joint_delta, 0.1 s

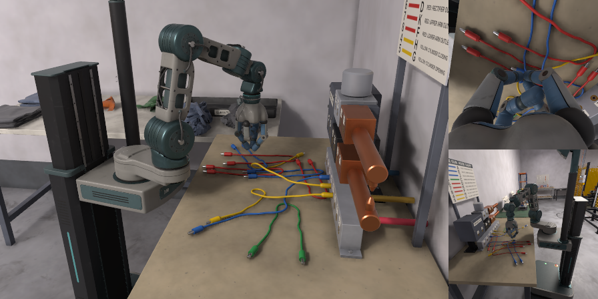R joints 16 -77 5 115 -1 59 63, 377 237 98, -1 0 -100, 100 -4 -1, 5, tips 0 -12 157, 13 0 158, 0 12 158, 23 0 98. Torso joints 555. Base. Camera 758 -962 601, -35 86 -38, 93 36 -2

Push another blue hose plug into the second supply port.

R474477506493495498323499t500500500i498500499m500499500r500500501 B500500500
